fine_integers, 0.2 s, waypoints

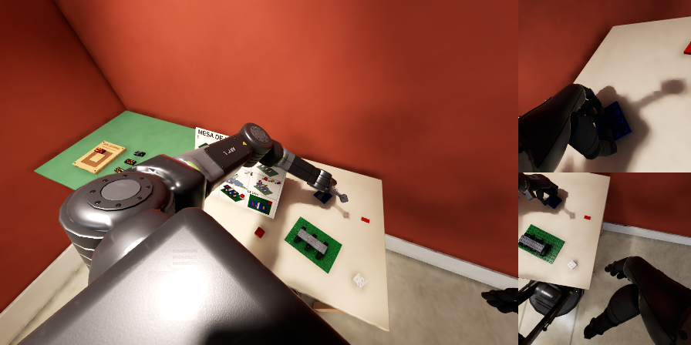R 333 -330 300, -57 29 -77, 81 8 -58, 96, tips 15 -12 123, 21 106 124, 4 106 125, -13 107 122, -28 104 102. L 570 83 16, -1 0 -100, -99 15 1, 16, tips 17 -24 107, 17 -65 108, 7 -44 75, -10 -40 66, -21 -39 59. Base. Head 40 52. Camera 50 46 724, 47 40 -79, 64 -77 0
33309,-33013,29975,-17606,-17270,2800,9600,1495,-1204,12306,2110,10566,12424,396,10634,12532,-1254,10670,12162,-2815,10437,10222,56966,8317,1551,20395,-23808,-107,1588,1665,-2370,10675,1742,-6527,10781,653,-4389,7452,-968,-3992,6596,-2128,-3900,5937,0,0,0,6969,9082

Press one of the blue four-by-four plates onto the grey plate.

33311,-33014,29971,-17607,-17270,2804,9600,1492,-1200,12307,2112,10562,12425,393,10631,12533,-1256,10666,12164,-2816,10434,10224,56964,8318,1546,20400,-23813,-98,995,1772,-2692,10677,1842,-6027,10781,652,-4392,7464,-974,-3992,6609,-2064,-3906,5927,14,19,3,6962,9085
